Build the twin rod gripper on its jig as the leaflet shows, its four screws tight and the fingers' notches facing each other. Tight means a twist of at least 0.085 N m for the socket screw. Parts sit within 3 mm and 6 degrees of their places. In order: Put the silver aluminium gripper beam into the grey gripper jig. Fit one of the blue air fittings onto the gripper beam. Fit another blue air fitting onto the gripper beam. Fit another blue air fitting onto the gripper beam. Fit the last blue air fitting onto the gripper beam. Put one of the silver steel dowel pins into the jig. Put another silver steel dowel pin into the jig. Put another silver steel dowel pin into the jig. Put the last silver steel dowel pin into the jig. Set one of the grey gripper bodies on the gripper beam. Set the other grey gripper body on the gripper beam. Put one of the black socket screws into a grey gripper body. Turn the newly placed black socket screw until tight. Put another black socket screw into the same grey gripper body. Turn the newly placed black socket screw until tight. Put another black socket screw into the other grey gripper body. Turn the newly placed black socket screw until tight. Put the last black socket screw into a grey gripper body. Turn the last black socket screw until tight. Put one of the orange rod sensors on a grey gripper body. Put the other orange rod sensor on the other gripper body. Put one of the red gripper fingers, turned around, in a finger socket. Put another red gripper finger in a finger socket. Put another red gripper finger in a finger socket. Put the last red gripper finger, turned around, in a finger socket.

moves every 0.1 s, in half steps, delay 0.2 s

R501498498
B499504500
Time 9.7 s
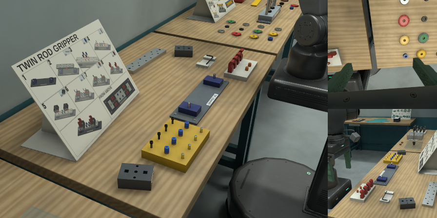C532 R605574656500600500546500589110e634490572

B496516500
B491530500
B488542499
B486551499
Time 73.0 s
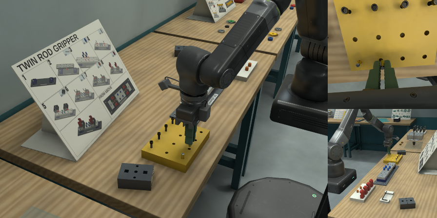C532 R523636436500600500546500589007e584512468

R525470617
R526478619
R526482619
R526484621
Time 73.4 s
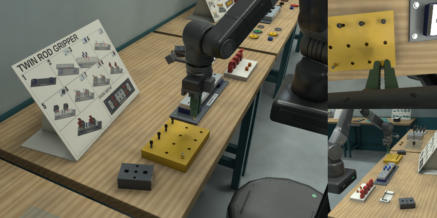C532 R528627459500600499546501589007e591502483

R525488623
R525492623
R526496621
R526498621
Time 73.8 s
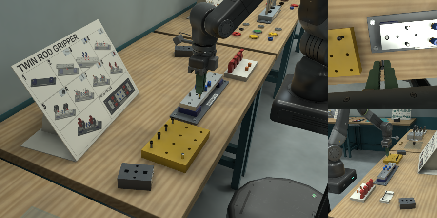C532 R534625486500600499546501589007e596497496

R527502624
R527508624
R525518617
R522528607
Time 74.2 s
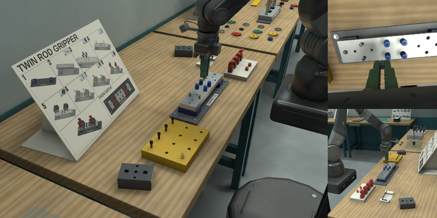C532 R540625512500600499546501589007e599495507

R517536580
R508540543
R503532516
hold
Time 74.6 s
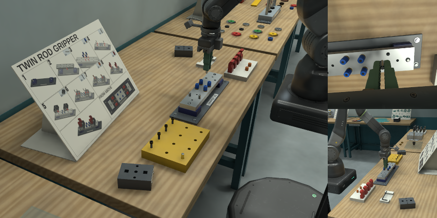C532 R544631532500600499546501589007e593497514

R502502501
hold
hold
hold
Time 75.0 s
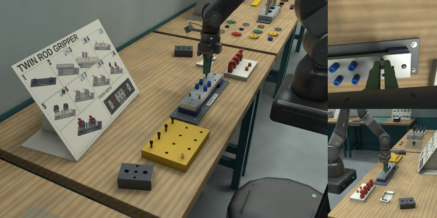C532 R544634533500600500546500589007e591498514

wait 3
R501502498
R500506500
R502508501
R502506501
R502504501
R502504501
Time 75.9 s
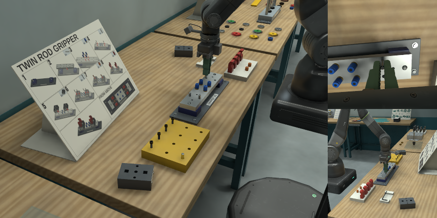C532 R544636533500600500546500589007e589499514

R502508501
R500510500
R500510500
R502508501
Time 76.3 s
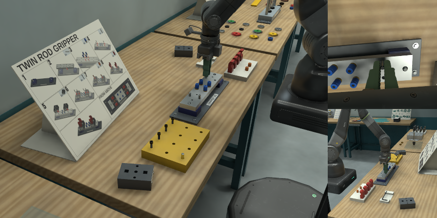C532 R544638533500600500546500589007e588500515

R502504501
hold
hold
R502502501500500500515
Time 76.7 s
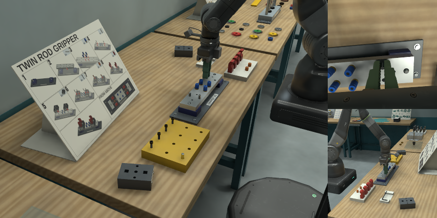C532 R544639533500600500546500589007e587500515

hold
hold
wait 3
R503488499
R501468498
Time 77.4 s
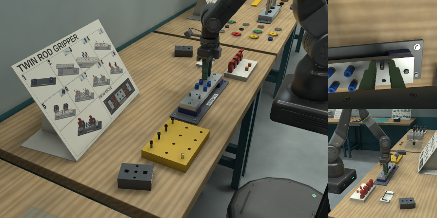C532 R544639533500600500546500589022e586500515

R495454477
R490452444
R482458411
R475470390
